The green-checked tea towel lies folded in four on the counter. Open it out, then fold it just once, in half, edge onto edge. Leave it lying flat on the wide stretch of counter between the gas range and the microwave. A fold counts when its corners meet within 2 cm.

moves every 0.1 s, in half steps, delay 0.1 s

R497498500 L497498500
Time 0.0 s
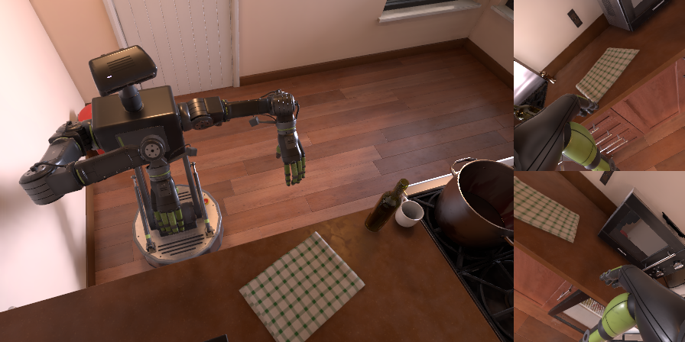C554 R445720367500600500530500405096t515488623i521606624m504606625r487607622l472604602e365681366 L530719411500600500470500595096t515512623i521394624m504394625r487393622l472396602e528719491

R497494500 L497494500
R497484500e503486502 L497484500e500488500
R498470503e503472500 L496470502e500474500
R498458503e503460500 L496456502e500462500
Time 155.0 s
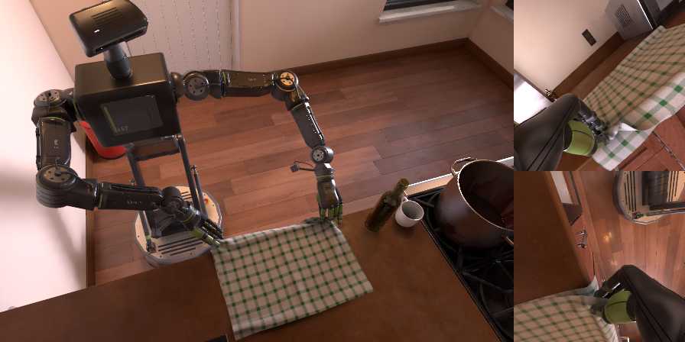C554 R474750355580538454479591536000t514539625i521550626m503549626r487547622l473549609e376676362 L567751381507593464486536592000t515464625i522449626m504448626r488453622l473410609e529689484

Rt501487499i500515500m500515500r500514500l500518500 Lt500517499i499478501m500479500r499473501l501510500
Ri500513499m500511499r500515500 Lt500517500i500480499m501486499r500485499l501510500
Rm500507499r500508499l501506499 Lt500509500m500493499r501496499l500503499
Rr500504500 Lr501497499
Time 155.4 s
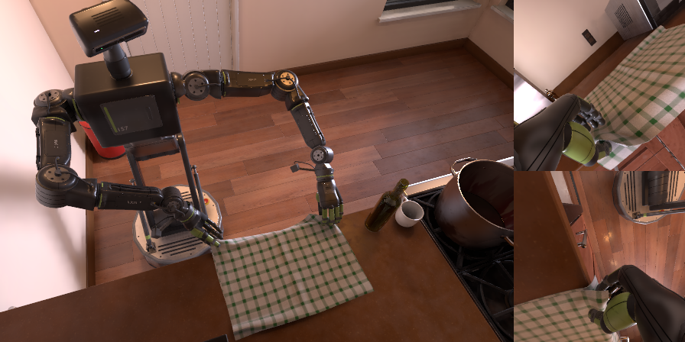C554 R474750355580538454479591536021t515529624i521565626m504564626r487563622l472567610e376676362 L567751381507593464486536592035t515478625i521430626m504427626r487428623l473422610e529689484

Rr500501500
hold
hold
hold
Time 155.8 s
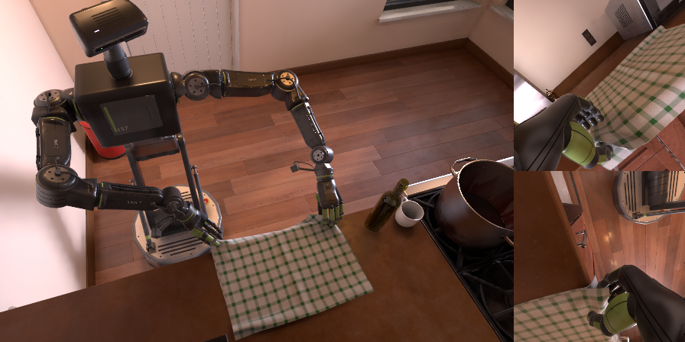C554 R474750355580538454479591536026t515526624i521567626m504568625r487568622l472569609e376676362 L567751381507593464486536592041t515482625i521425626m504425626r488425622l472422609e529689484

hold
R497498503
R494498509 L497492503
R490498516 L497486503
R485498521 L499476504
R479498527 L499468507
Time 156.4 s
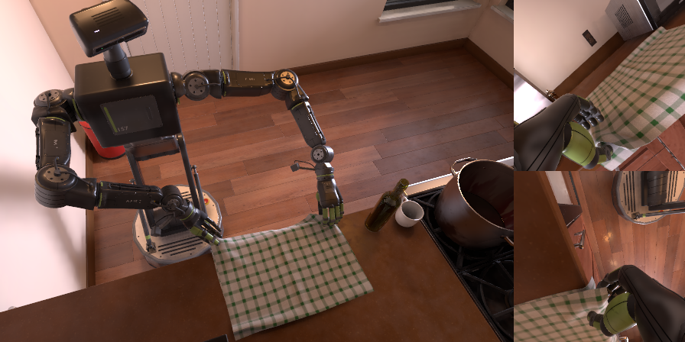C554 R473750357580538454479591536026t515526624i521567626m504568625r487568622l472569609e376675362 L567749381507593465486536592041t515482625i521425626m504425626r488425622l472422609e529688484

R476496530 L497460509
R473494530 L494456511
R471490527 L494452514
R473488521 L492458511
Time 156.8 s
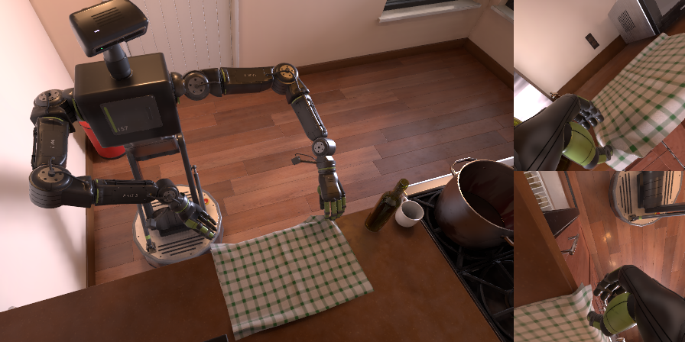C554 R468750363580537454479591536026t515526624i521568626m504568625r487568622l472569609e373675361 L567741383507593465486536592041t515482625i521425626m504425626r488425622l472422609e529684487

R483492511 L494474506
hold
hold
hold
